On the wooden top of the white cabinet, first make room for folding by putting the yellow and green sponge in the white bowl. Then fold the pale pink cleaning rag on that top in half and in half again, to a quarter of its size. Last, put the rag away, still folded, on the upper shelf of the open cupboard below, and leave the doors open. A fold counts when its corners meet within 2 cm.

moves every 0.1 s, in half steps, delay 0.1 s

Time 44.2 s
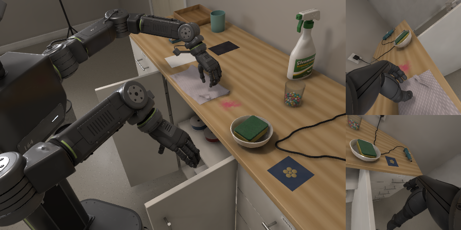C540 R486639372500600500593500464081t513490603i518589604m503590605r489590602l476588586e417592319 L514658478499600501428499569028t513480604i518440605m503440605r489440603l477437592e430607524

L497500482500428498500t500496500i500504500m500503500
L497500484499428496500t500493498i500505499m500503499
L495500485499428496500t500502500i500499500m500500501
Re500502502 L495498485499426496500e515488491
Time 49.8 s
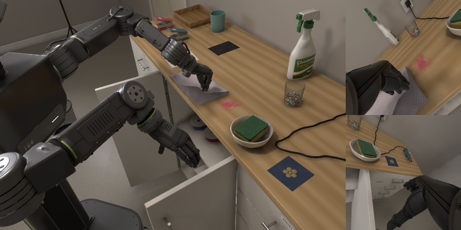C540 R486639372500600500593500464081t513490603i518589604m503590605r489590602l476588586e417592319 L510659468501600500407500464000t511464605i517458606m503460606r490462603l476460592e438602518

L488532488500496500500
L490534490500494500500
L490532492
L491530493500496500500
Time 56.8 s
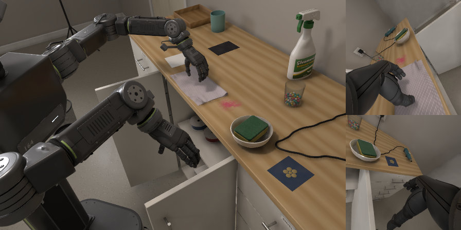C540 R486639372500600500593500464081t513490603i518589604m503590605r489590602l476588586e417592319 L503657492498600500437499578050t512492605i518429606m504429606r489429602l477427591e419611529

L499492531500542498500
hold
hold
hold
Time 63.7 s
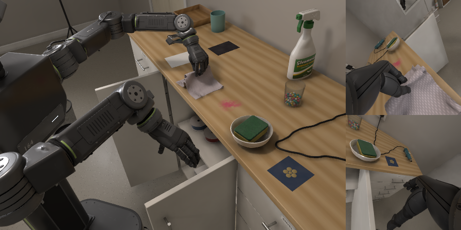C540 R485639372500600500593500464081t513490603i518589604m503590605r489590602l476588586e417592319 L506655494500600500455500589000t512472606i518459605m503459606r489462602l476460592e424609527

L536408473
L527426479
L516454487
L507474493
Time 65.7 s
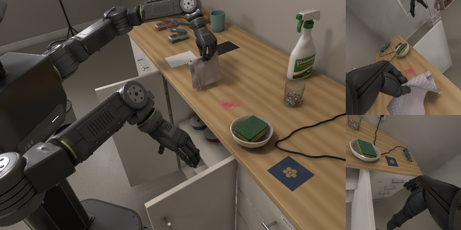C540 R486639372500600500593500464081t513490603i518589604m503590605r489590602l476588586e417592319 L513638490500600500455500589000t512472606i518459605m503459606r489462602l476460592e432604522

hold
hold
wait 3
L490516512497500496500
L482534527493500493500
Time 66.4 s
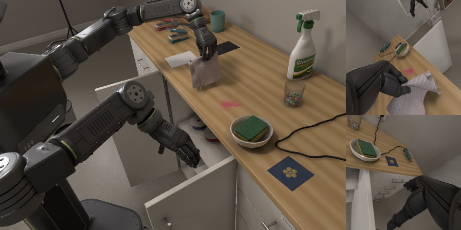C540 R486639372500600500593500464081t513490603i518589604m503590605r489590602l476588586e417592319 L513638490500600500455500589000t512472606i518459605m503459606r489462602l476460592e432604522

L475556543486500492500
L469566556484500491500
L466574563482500491500
L463576567482500491500
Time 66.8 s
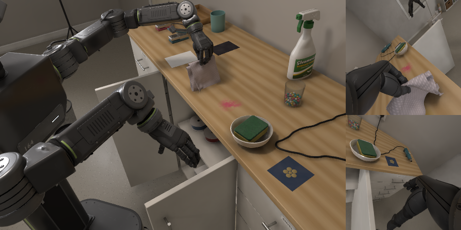C540 R486639372500600500593500464081t513490603i518589604m503590605r489590602l476588586e417592319 L510646496504600493455508589000t512472606i518459605m503459606r489462602l476460592e428607525

L463574567482500491500
L463568567482500491500
L463564567482498491500
L463560567484498491500
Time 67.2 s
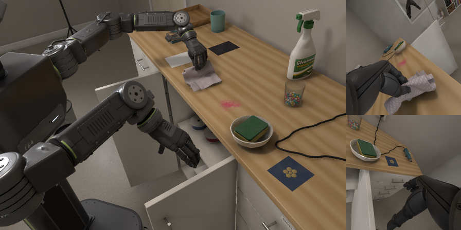C540 R486639372500600500593500464081t513490603i518589604m503590605r489590602l476588586e417592319 L505657505508598484456518588000t512472605i518459605m503459606r489462602l476460592e421610528

L463552565484498491500
L466542563486500492500
L469532554489500494500
L475522543491500495500t502481494
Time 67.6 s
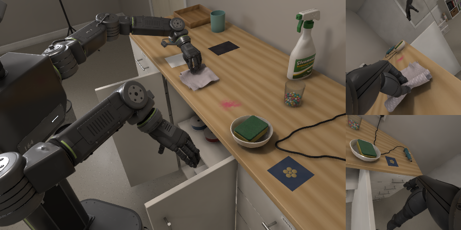C540 R486639372500600500593500464081t513490603i518589604m503590605r489590602l476588586e417592319 L500666516513596475457528586000t512471605i518459605m503458606r489462602l476460592e418611529

L482512527t501488496i499502499m500500498r500495501l499495501
L488504514498500498500t500501499i500490501m500489500r499488501l498486501
Lt500510499i500483501m500485500r500480500l499480501
L496498501t500512499i500480499m501486499r500483499l501482499
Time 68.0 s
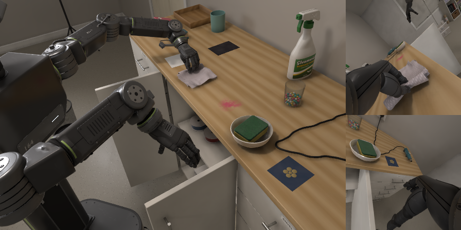C540 R486639372500600500593500464081t513490603i518589604m503590605r489590602l476588586e417592319 L498668520514595473457531585004t512471605i518456606m503453606r489454603l475452593e418612529

Li500484499m501489499r501489499
Li500493499r501495499l502495499
Lt500501500m500497500
hold
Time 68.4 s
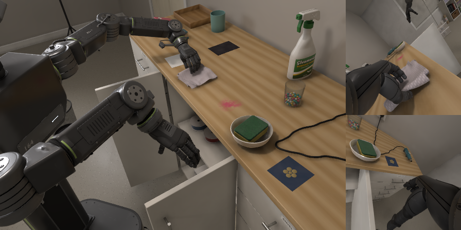C540 R486639372500600500593500464081t513490603i518589604m503590605r489590602l476588586e417592319 L498668520514595473457531585030t512482604i518439606m504439605r490439602l477437592e418612529

Li500501500
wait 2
L496484501509500505500t500505500i500495500m500495500r500495500l500495500
L494470501518500509500
L494456503527500514500
L493450505531500515500
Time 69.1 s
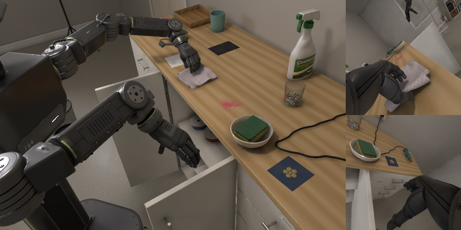C540 R486639372500600500593500464081t513490603i518589604m503590605r489590602l476588586e417592319 L498666520512597477457526586038t512486604i518435606m504435605r490435602l477433592e417611530

L495450505531500515500
L495456505527500514500
L497468505518500509500
hold
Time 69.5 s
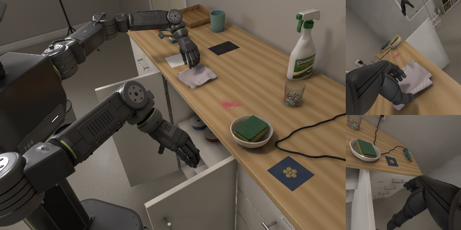C540 R486639372500600500593500464081t513490603i518589604m503590605r489590602l476588586e417592319 L497660521505599491456511589040t512487604i518434606m504434605r490434602l477432592e416610530

hold
hold
hold
hold
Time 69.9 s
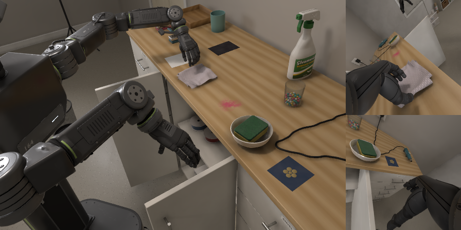C540 R486639372500600500593500464081t513490603i518589604m503590605r489590602l476588586e417592319 L497658522503600495455506589040t512487604i518434606m504434605r490434602l477432592e416610530

L499516496502496500500t500499500i500501500m500501500r500503500l500504500
L503532495502494502500t501495500i500503500
L503546495t500498500m500502500r500501500l500502500
L504550497500496500500t500498500m500501500r500501500l500501500
L502546500t500493499i500504499m500502500r500501500
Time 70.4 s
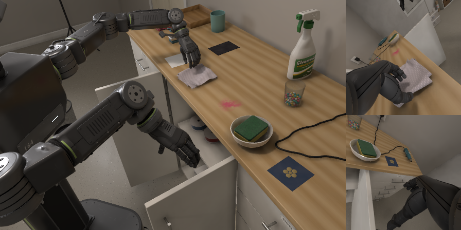C540 R486639372500600500593500464081t513490603i518589604m503590605r489590602l476588586e417592319 L498661522502600496454505588036t513484604i518436606m504435605r490437602l477436592e417610530

L498540500t500499500i500501500m499500500
Lt500495500i500504500m500501500
L496514499t500502500i500499500m500502500
Lt500502500
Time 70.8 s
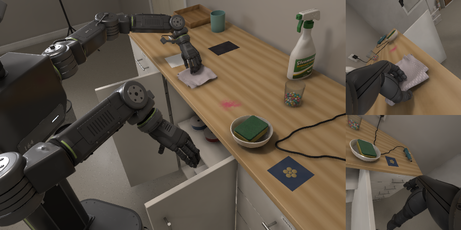C540 R486639372500600500593500464081t513490603i518589604m503590605r489590602l476588586e417592319 L498668522502600495453505588029t513480604i518440605m503437605r490438602l477436592e418611529

hold
L498498498
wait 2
L498500498
L498502498
L498504498
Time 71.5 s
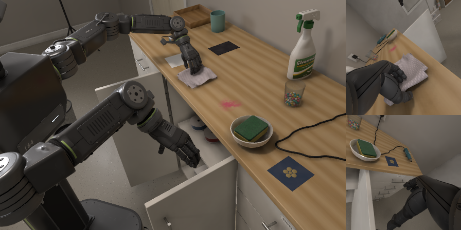C540 R486639372500600500593500464081t513490603i518589604m503590605r489590602l476588586e417592319 L498669522503600495453505588032t512483604i518438605m503438605r490438602l477436592e418611529

L498504498
L498506498
L498506498
hold
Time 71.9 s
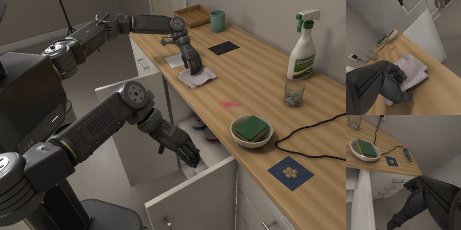C540 R485639372500600500593500464081t513490603i518589604m503590605r489590602l476588586e417592319 L498670522503600495453505588032t512483604i518438605m503439605r490438602l477436592e418611529

hold
Lt501500501m500499501
Li500500501
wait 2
Lt501497500i500503500m500502500r500502500l500503500
Lt500494500i500507500m500505500r500504500l500505500
L496504501m500505500r500504500l500505500
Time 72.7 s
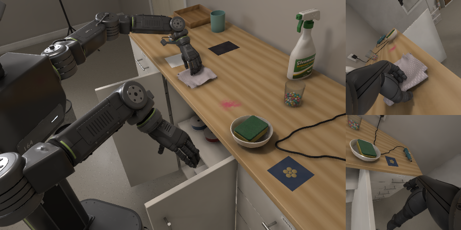C540 R485639372500600500593500464081t513490603i518589604m503590605r489590602l476588586e417592319 L498669522503600496453505588031t512483605i518440606m503440605r490439602l477437592e419611529

Li500507500m500505500r500504500l500505500
L496504501t500493499i500508499m500505500r500504500l500505500
Lt500494499i500508499m500505500r500504500l500505500
Li500508499m500505500r500504500l500505500
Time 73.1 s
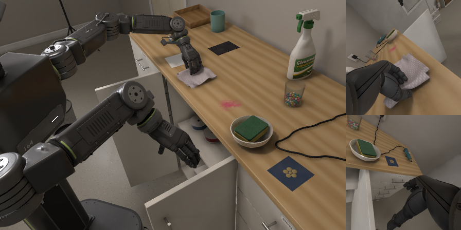C540 R486639371500600500593500464081t513490603i518589604m503590605r489590602l476588586e417592319 L498669521503600495453506588018t512477604i518446606m503446605r490444602l477444592e418611529

L496502501t500497500i500506500m500505500r500504500l500505500
Lt500497500i500506500m500505500r500504500l500505500
L496504501t500497500i500507499m500505500r500504500l500505500
Lt500496500i500508499m500505500r500504500l500505500
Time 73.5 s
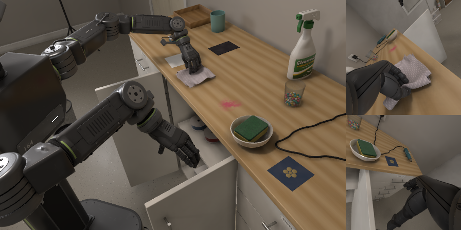C540 R485639372500600500593500464081t513490603i518589604m503590605r489590602l476588586e417592319 L498669521503600495453506588009t512473604i518452606m503452605r490449602l477450592e418611529

Lt500496500i500507499m500505500r500504500l500505500
Lt500495500i500507498m500506500r500504500l500505500
Lt500494500m500506500r500504500l500506500
Lm500500499r500504500
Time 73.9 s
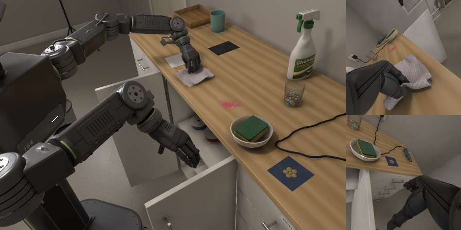C540 R485639372500600500593500464081t513490603i518589604m503590605r489590602l476588586e417592319 L498669521503600495453506588003t513472605i518458606m503455606r490453602l476455592e418611529

L498504502t501491498i499504499m500502499r500508500
Lt501486495i498507497m500504498
Lt501482493i498510496m500506498
Lm501507497
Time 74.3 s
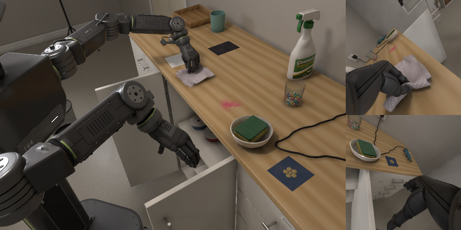C540 R485639372500600500593500464081t513490603i518589604m503590605r489590602l476588586e417592319 L498669522503600495453505588002t512472606i518459605m503456606r490460602l476460592e418611529

Lm501505498
hold
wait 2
L497484496
L501464492
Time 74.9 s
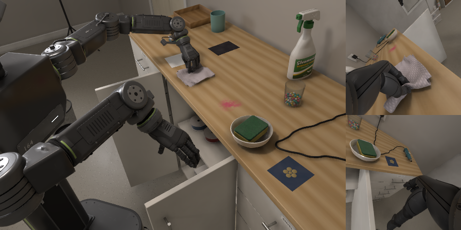C540 R485639372500600500593500464081t513490603i518589604m503590605r489590602l476588586e417592319 L498669522503600495453505588000t512472605i519460605m504458605r490462602l476460592e418611529

L505440485
L510422474
L517412460
L523408447
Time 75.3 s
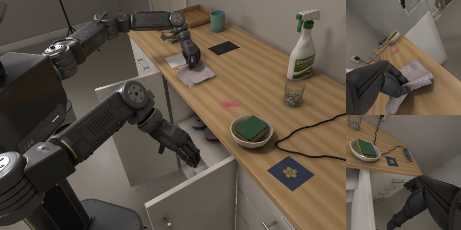C540 R486639372500600500593500464081t513490603i518589604m503590605r489590602l476588586e417592319 L499661519503600496453505588000t512472605i519460605m504458605r490462602l476460592e417610530

L532408438
L535408431
L538414424
L539424418
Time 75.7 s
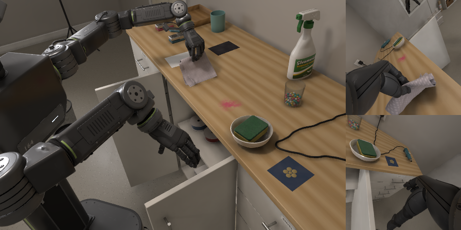C540 R486639372500600500593500464081t513490603i518589604m503590605r489590602l476588586e417592319 L505646509502600496453505588000t512472605i519460605m504458605r490462602l476460592e422608528

L542440414500500500500
L545454409
L547468409
L545476411
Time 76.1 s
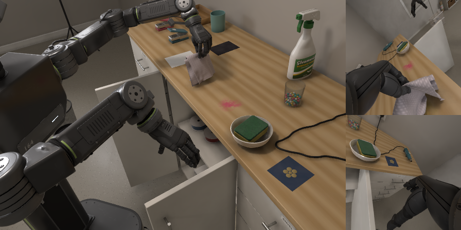C540 R486639372500600500593500464081t513490603i518589604m503590605r489590602l476588586e417592319 L511639498502600496453505588000t512472605i519460605m504458605r490462602l476460592e427607525

L538484424
L526488441
L514492463
hold
